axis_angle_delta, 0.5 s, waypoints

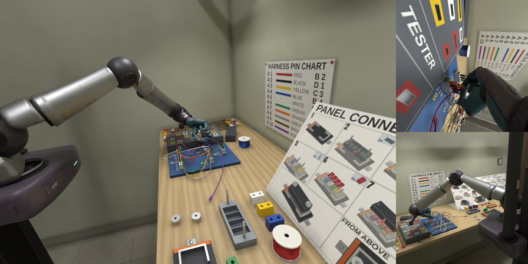R 612 258 63, 0 -79 -62, 100 0 1, 0, tips 16 41 105, 19 50 107, 7 44 66, -10 40 59, -21 40 54. Base. Camera 482 -495 405, 13 93 -35, 98 -18 -12

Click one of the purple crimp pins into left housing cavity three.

position: -0.6 -0.1 -1.7; rotation: -0.26 0.95 0.16 0.5; thumb: 0.2 0.6 -0.3; index: 0.1 -0.7 -0.5; middle: 0.0 0.1 0.0; ring: -0.1 0.2 0.0; little: 0.0 0.0 -0.1
base: 0.0 0.0 0.0
